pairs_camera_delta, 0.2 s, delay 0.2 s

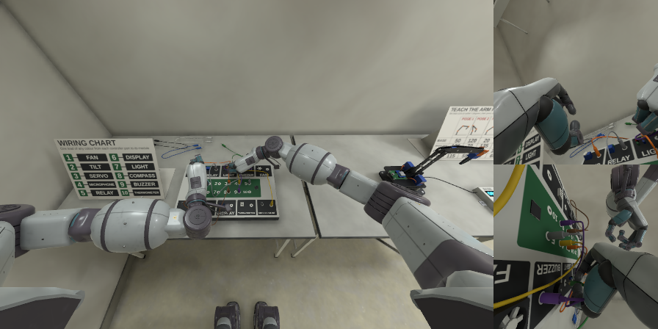R -75 6 860, -60 4 80, -69 47 -55, 0, tips 23 44 133, 27 70 136, 8 56 79. L -193 18 691, -21 -20 96, 16 96 23, 6, tips 24 -40 133, 26 -77 135, 9 -54 92. Base. Head 0 51. Camera 741, 0 -63 -78

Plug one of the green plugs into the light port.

R: position x=+0 y=+3 z=+3 thumb thumb_x=+2 thumb_y=+10 thumb_z=-5 index index_x=+2 index_y=-12 index_z=-6 middle middle_x=+0 middle_y=+0 middle_z=+0 | L: position x=+0 y=+0 z=+0 thumb thumb_x=+0 thumb_y=+0 thumb_z=+0 index index_x=+0 index_y=+0 index_z=+0 middle middle_x=+0 middle_y=+0 middle_z=+0 | base forward=+0 left=+0 turn_left=+0.0 | head pan=-0.1 tilt=-0.2
